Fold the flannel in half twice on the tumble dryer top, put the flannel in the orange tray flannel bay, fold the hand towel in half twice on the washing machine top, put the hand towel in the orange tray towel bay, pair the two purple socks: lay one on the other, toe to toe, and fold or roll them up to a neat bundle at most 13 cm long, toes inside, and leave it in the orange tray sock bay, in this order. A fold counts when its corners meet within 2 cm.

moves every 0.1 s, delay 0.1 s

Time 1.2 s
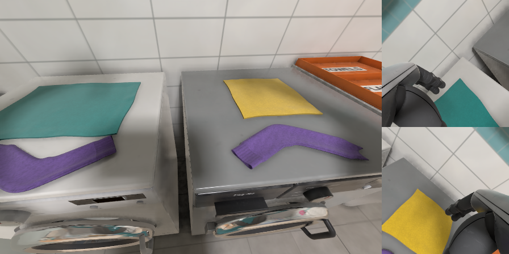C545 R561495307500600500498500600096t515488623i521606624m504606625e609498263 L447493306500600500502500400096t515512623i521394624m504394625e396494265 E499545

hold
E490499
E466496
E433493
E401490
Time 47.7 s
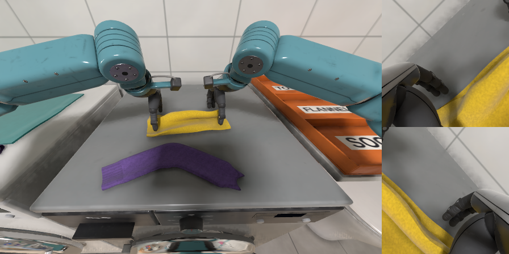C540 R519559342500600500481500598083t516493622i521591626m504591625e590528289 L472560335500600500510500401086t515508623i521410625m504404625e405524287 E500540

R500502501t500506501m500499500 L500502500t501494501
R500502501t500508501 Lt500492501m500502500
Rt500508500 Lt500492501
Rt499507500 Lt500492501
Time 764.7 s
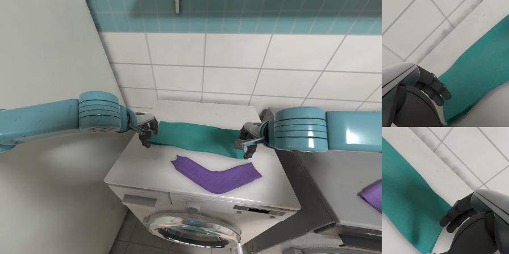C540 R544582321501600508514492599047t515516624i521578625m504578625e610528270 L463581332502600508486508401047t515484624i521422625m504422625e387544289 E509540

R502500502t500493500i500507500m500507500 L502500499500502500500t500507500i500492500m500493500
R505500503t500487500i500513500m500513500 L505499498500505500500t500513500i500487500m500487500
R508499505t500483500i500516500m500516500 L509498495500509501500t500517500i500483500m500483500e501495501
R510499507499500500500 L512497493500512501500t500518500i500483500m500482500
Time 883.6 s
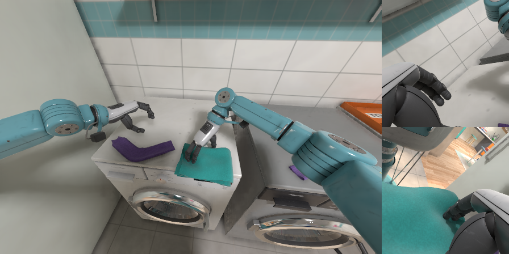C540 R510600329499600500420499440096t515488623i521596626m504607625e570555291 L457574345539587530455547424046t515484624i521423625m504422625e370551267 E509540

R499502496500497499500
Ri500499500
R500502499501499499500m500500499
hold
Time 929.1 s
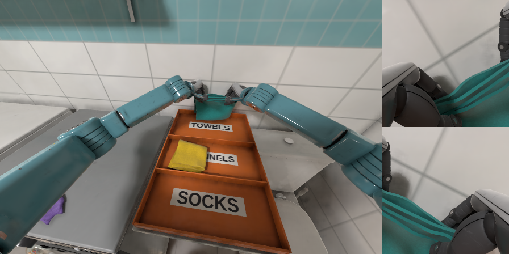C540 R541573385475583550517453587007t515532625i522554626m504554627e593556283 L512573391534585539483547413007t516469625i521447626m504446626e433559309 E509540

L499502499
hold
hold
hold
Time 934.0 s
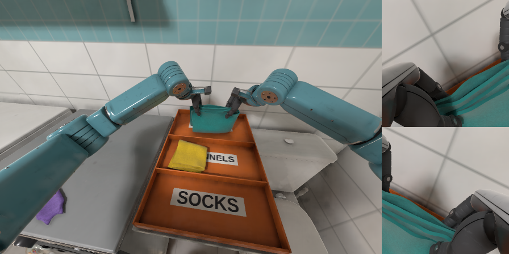C540 R537574361468593515513489598006t514531625i522553626m504553626e600550280 L507573365527596507487511401007t515469625i521448626m504446625e429557309 E509540

hold
hold
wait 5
R500500498 L499500499
R499500497 L499500497
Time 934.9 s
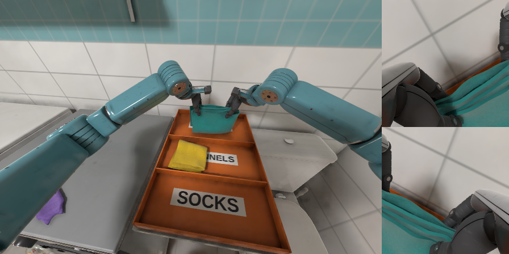C540 R537574361468593515513489599006t514531625i522553626m504553626e600550279 L507573365527596506487510401007t515469625i521448626m504446625e429557309 E509540

R499501495 L498501494
R499501493 L497501493
R499501491 L497501491
R499501491e505498497 L498501490
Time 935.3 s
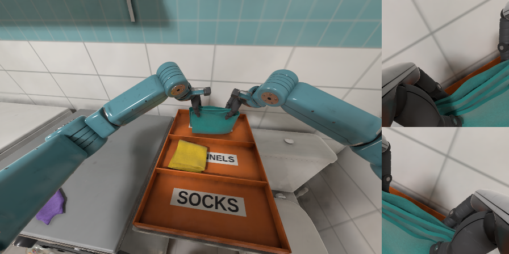C540 R536574358467593515513489599006t514531625i522553626m504553626e601550279 L506574363527596506487510401007t515469625i521448626m504446625e427558308 E509540

R499502490 L498501489
R498501490 L497501490
R498501490 L497502490
R498500490 L497502489
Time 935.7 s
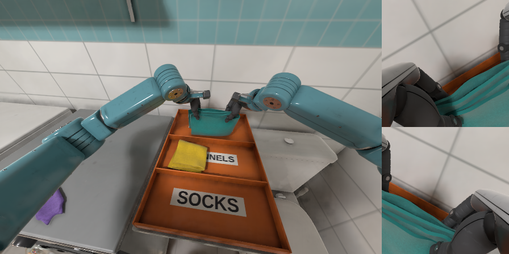C540 R535574354468593515513489599006t514531625i522553626m504553626e603550277 L505574358527596507487510401007t515469625i521448626m504446625e425560308 E509540

R499501490 L498502489500501500500
R499501489 L498501489
R499501489500500500500 L497501490501500500500
R499501489501500500500 L497501490502500500500
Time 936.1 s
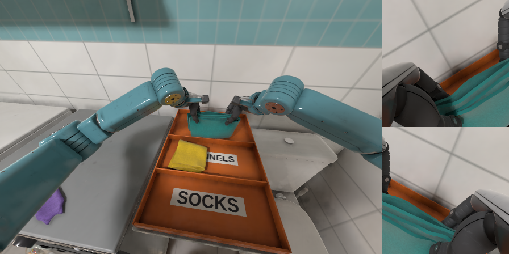C540 R534575350468593515513489598006t514531625i522553626m504553626e605551276 L505575353527596507486511402007t515469625i521448626m504446625e423561307 E509540

R499501489502500500500 L498501489502500500500
R499501489502500500500 L498501489502500500500
R499501489502500499500 L498501489502500500500
R498501489502500499500 L497501490502500500500e493500498
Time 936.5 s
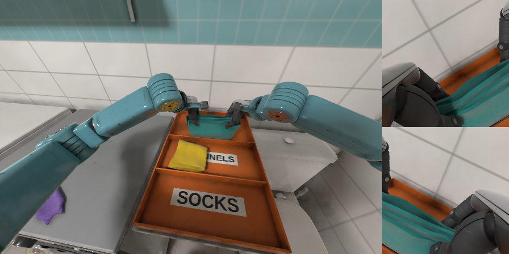C540 R534575345468593518513486598006t514531625i522553626m504553626e607552274 L504575349528596510486515402007t515469625i521448626m504446625e421563306 E509540

R498502489503500500500 L497501490503500500500
R498502489503500500500 L498501489503500500500
R499503489503500499500 L498502489503500500500
R499503489503500499500e505500496 L497503489503500500500
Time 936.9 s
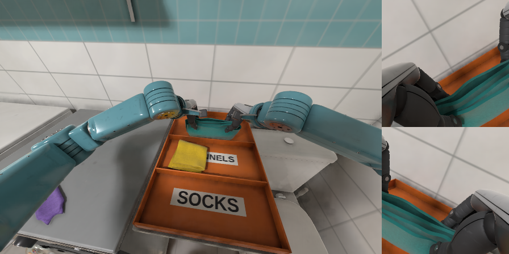C540 R533576341468592522513481597006t514531625i522553626m504553626e608554272 L503576345528595514486519403007t515469625i521448626m504446625e418564305 E509540

R498503490503500500500 L497504490503500500500
R499503492503500500500 L498504492503500500500
R500503495 L499503495
R500502497501500499500 L499503496501500500500
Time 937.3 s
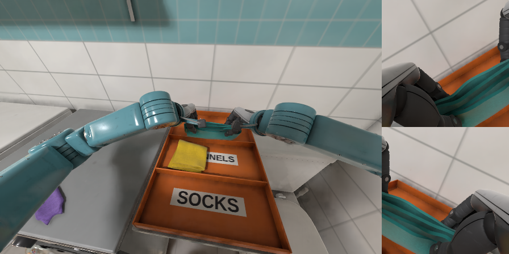C540 R532577337469591526513477596007t514531625i522553626m504553626e610554271 L502577341529594519487523404007t515469625i521448626m504446625e417565304 E509540

R500501498
hold
L500500500
hold
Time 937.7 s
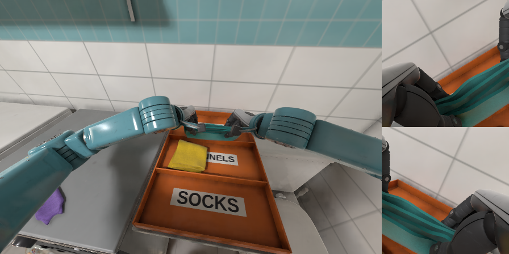C540 R532578336470591527513476596007t514531625i522553626m504553626e610554271 L502577340529594519487524404007t515469625i521448626m504446625e417566303 E509540

hold
R501500502 L500500502
R501500503 L501499503
R501501505 L501500505
R501501507 L501500507
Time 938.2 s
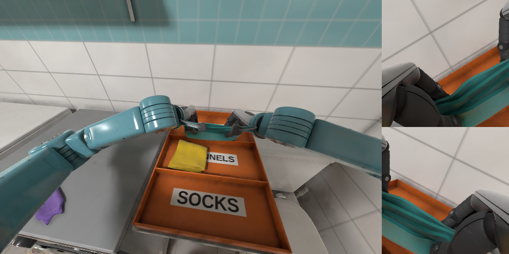C540 R532578337470591527513476596007t514531625i522553626m504553626e610554271 L502577341529594519487524404007t515469625i521448626m504446625e417566304 E509540

R501500509 L502501509
R501500510 L502500509
R501500510 L502501509
R501500510 L502501509
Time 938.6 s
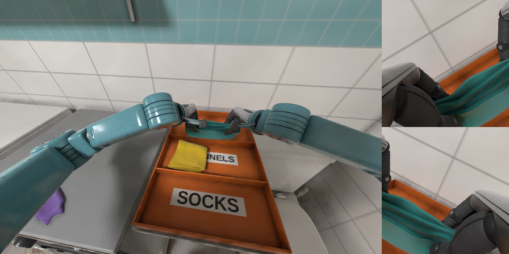C540 R533578341470591527513476596006t514531625i522553626m504553626e609555272 L503578345529594519487524404007t515469625i521448626m504446625e418566304 E509540

R501500509 L502501510
R502501509 L503501510
R502501509501500501500 L503501510501501499500
R501502509 L502502510
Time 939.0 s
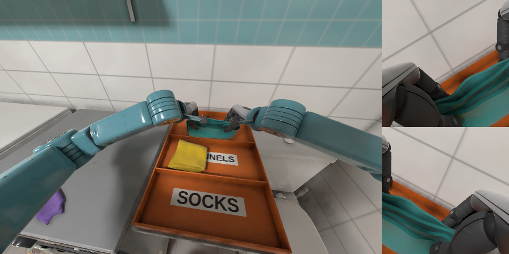C540 R533578345469591527513476596006t514532625i522553626m504554626e608555272 L504578349529594519486524404007t515469625i521448626m504446625e419566304 E509540

R501502508501500500500 L501503510501500500500e500497500
R501502508501501500500 L502503509501500500500
R501502508502501500500 L502502509502501500500
R501503509 L502504509
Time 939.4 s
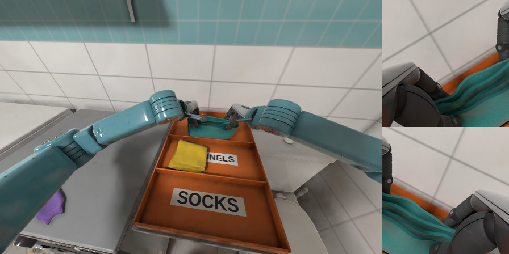C540 R534580349469591529514474596006t514532625i522553626m504554626e607556273 L505580354529593521486526404007t515469625i521447626m504446625e419565305 E509540

R501503509 L502503510
R502503509501501500500 L501503509501500500500
R502503509 L502502509502501499500
R501503509501500500500 L502502509
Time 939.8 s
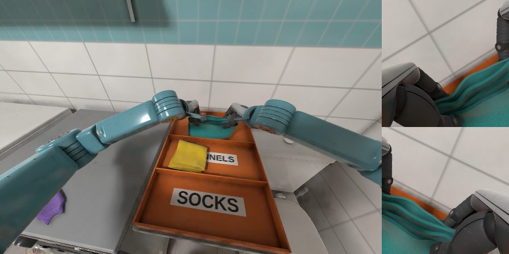C540 R534581353470590530515473595007t514532625i522553626m504554626e605557274 L506581358529593522485527405007t515469625i521447626m504446625e420566305 E509540

R501503509502500500500 L502501509
R502503509 L502501510501500500500
R502502509501501499500 L502501510
R502501509e498497503 L501502510502500500500
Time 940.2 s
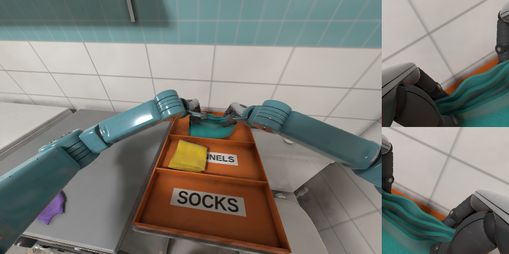C540 R535582357470590532515471595007t514532625i522553626m504554627e604558275 L507582362530593523485528405007t515469625i521447626m504446625e422566305 E509540

R502501509501500500500 L501502509
R502501509502500500500 L502502509
R502501509 L502501509501501500500
R501502509501501500500 L502501509
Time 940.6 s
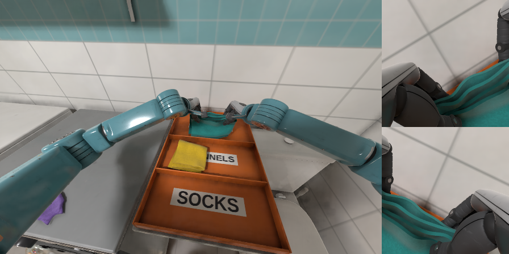C540 R536582361471590534515470594007t514532625i522553626m504554627e603557276 L507582366530592524484530406007t516469625i521447626m504446625e423566305 E509540

R501502509 L502501510501500499500
R502502509501500500500 L502501510501500499500
R503501510 L502502510501500500500
R502501510501501500500 L502502509
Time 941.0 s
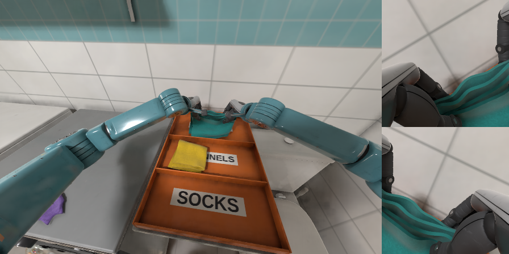C540 R537583365471589534516469594007t514532625i522553626m504554627e602558277 L508583370531592525484531406007t516469625i521447626m504446625e425566306 E509540

R501501508 L502502509501500500500
R501501506501500500500 L501501508
R501501505 L501500505
R501501504 L500500504501500500500
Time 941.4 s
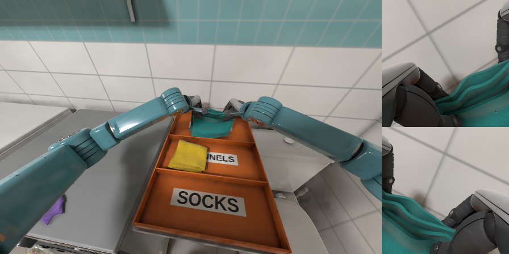C540 R537583368471589535516468593007t514532625i522553626m504554627e600558278 L509583373531592526484532407007t516469625i521447626m504446625e426566306 E509540

hold
hold
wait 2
R500499500
R500493500501500500500e494511497 L501494499e506506495
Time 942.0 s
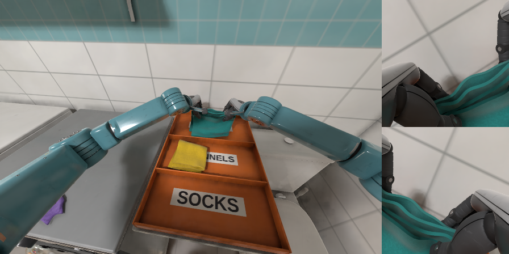C540 R537584368471589535516468593007t514532625i522553626m504554627e600558278 L509583374531591527484533407007t516469625i521447626m504446625e426566306 E509540

R500484500e485520494 L501485499e515512488
R501479499e478520491 L500478499e521510484
R501480499e474515491 L499480499e522505482
R500485500e473513492 L500485500e522504483
